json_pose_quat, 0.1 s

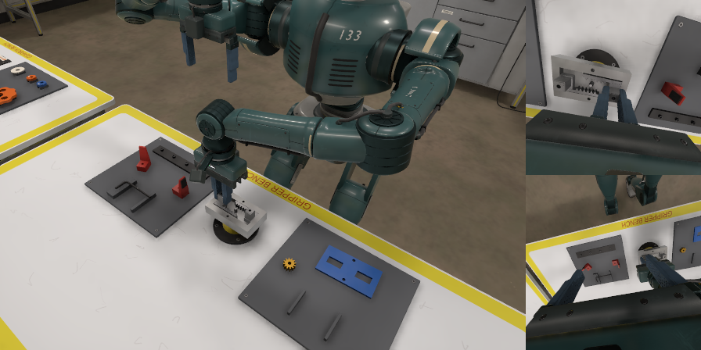R 313 -162 1109, 0 0 -100, 0 100 0, 110. L 427 -45 876, 0 0 -100, 0 -100 0, 16. Base. Camera 825 345 1459, -60 -42 -68, -59 80 3
{"right": {"position": [0.313, -0.162, 1.109], "rotation": [0.000, 0.000, -1.000, 0.000], "gripper": 0.110}, "left": {"position": [0.427, -0.045, 0.876], "rotation": [0.000, -1.000, 0.002, 0.000], "gripper": 0.016}, "base": [0.000, 0.000, 0.000]}

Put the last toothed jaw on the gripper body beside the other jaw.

{"left": {"position": [0.428, -0.044, 0.876], "rotation": [-0.001, -1.000, 0.001, 0.001], "gripper": 0.000}}
